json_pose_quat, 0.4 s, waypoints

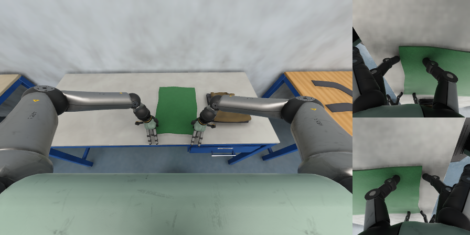R 474 -126 818, 2 20 -98, -100 5 -1, 49, tips 0 -34 145, 23 103 129, 0 33 146, -23 99 132. L 485 140 819, 0 -22 -98, 100 -5 1, 50, tips 0 35 145, 23 -103 129, 0 -33 146, -23 -103 129. Base. Head 0 58. Camera 124 0 1564, 53 0 -85, 0 -100 0
{"right": {"position": [0.474, -0.126, 0.818], "rotation": [0.076, -0.687, 0.720, 0.065], "gripper": 0.049, "thumb": [0.000, -0.034, 0.145], "index": [0.023, 0.103, 0.129], "middle": [0.000, 0.033, 0.146], "ring": [-0.023, 0.099, 0.132]}, "left": {"position": [0.485, 0.140, 0.819], "rotation": [0.077, 0.719, 0.687, -0.077], "gripper": 0.050, "thumb": [0.000, 0.035, 0.145], "index": [0.023, -0.103, 0.129], "middle": [0.000, -0.033, 0.146], "ring": [-0.023, -0.103, 0.129]}, "base": [0.000, 0.000, 0.000], "head": [0.001, 1.012]}

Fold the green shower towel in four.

{"right": {"position": [0.474, -0.127, 0.819], "rotation": [0.074, -0.687, 0.720, 0.066], "gripper": 0.050, "thumb": [0.000, -0.035, 0.145], "ring": [-0.023, 0.104, 0.128]}, "left": {"position": [0.485, 0.140, 0.820], "rotation": [0.076, 0.719, 0.686, -0.077], "ring": [-0.023, -0.102, 0.129]}}
